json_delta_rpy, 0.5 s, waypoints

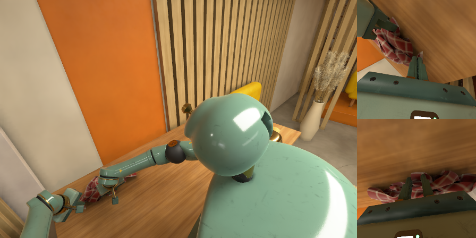R 691 13 780, 45 -12 -89, 25 97 -1, 25. L 722 146 812, 29 -46 -84, -7 87 -49, 2. Base. Camera 76 249 1477, 51 -70 -50, -83 -56 -6

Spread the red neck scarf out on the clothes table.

{"right": {"position": {"x": 1.9, "y": -0.3, "z": -9.7}}, "left": {"position": {"x": 0.0, "y": 0.0, "z": -0.1}, "grip": 0.00}, "base": {"forward": 0.0, "left": 0.1, "turn_left": 0.0}}
